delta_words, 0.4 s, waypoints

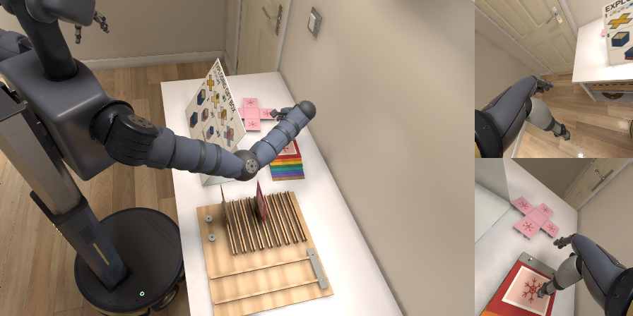R 244 915 899, -3 100 0, -12 0 99, 96, tips 16 -12 123, 23 105 124, 6 106 126, -10 40 66, -22 39 59. L -501 660 1096, 0 100 0, -66 0 -75, 96, tips 15 12 123, 21 -106 124, 4 -106 125, -13 -107 122, -28 -104 102. Base. Camera 1002, 5 78 63, 100 -6 0

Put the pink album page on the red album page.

R right 9 up 14 near 30 tipaway 3 cw 3 tipleft 4 close 34t499523501i501478501m500480500r500499499l500500500 L right 1 B500500500
